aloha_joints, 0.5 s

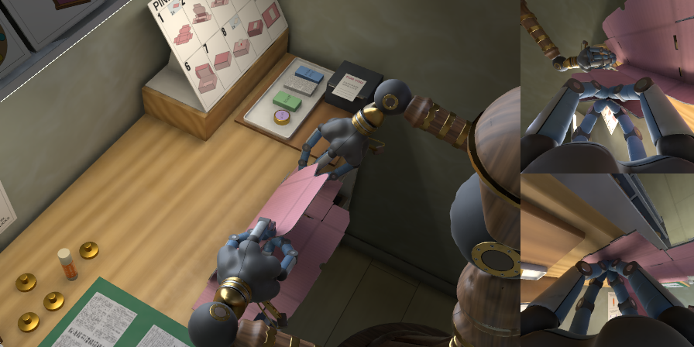R joints -27 -23 27 121 36 -72 -88, 501 -177 824, 44 44 -79, -11 89 44, 0, tips 0 -7 179, 9 2 180, -2 10 181, -11 1 179. L joints 4 -14 15 118 76 -103 -72, 440 113 955, 15 -93 -34, -19 31 -93, 5, tips 0 14 171, 11 3 170, 0 -11 169, -12 -2 169. Torso joints 459. Base. Camera 122 736 1983, 32 -56 -77, -85 -53 4
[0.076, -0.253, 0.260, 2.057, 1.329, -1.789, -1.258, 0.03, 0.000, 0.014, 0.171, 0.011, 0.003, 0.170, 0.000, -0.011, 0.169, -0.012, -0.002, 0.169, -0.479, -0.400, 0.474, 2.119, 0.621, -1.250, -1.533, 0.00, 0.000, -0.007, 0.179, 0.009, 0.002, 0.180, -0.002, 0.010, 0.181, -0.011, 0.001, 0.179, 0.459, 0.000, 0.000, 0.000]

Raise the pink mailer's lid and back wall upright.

[0.054, -0.034, 0.259, 1.935, 1.305, -1.936, -0.844, 0.00, 0.000, 0.011, 0.168, 0.000, 0.000, 0.162, 0.000, -0.002, 0.163, -0.002, 0.000, 0.163, -0.480, -0.400, 0.472, 2.115, 0.619, -1.248, -1.533, 0.00, 0.000, 0.018, 0.162, -0.027, 0.000, 0.153, 0.000, -0.027, 0.153, 0.023, 0.000, 0.154, 0.459, 0.000, 0.000, 0.000]
